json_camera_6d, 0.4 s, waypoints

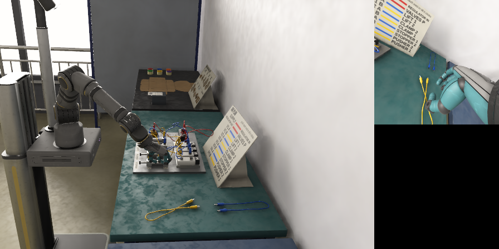R -109 160 1260, -3 84 54, 98 13 -15, 13, tips 15 21 90, 14 57 91, 6 37 62. Base. Camera 832, 6 -92 -39
{"arm": {"position": [-0.109, 0.160, 1.260], "rotation": [0.195, -0.528, 0.826, 0.980, 0.129, -0.149], "gripper": 0.013, "thumb": [0.015, 0.021, 0.090], "index": [0.014, 0.057, 0.091], "middle": [0.006, 0.037, 0.062]}, "base": [0.000, 0.000, 0.000]}

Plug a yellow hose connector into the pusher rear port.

{"arm": {"position": [-0.109, 0.160, 1.259], "rotation": [0.194, -0.529, 0.826, 0.981, 0.127, -0.149], "gripper": 0.013, "thumb": [0.014, 0.021, 0.090], "index": [0.014, 0.057, 0.091], "middle": [0.006, 0.037, 0.062]}, "base": [0.031, 0.033, 0.002]}
